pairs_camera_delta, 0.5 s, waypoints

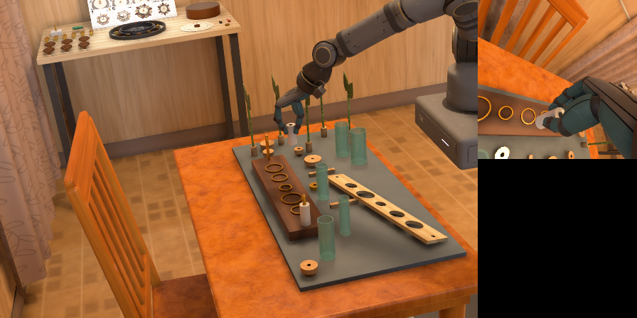R 126 -72 1644, 12 89 44, -93 -5 36, 12, tips 14 27 104, 17 50 105, 3 53 105. Base. Camera 845, -11 -89 -43

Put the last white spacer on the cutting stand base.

position x=-5 y=-8 z=+21 rotation rx=-0.2 ry=-2.2 rz=-1.1 grip=-11 thumb thumb_x=+0 thumb_y=+12 thumb_z=-4 index index_x=+0 index_y=-7 index_z=-3 middle middle_x=+1 middle_y=-7 middle_z=-3 | base forward=+0 left=+0 turn_left=+0.0
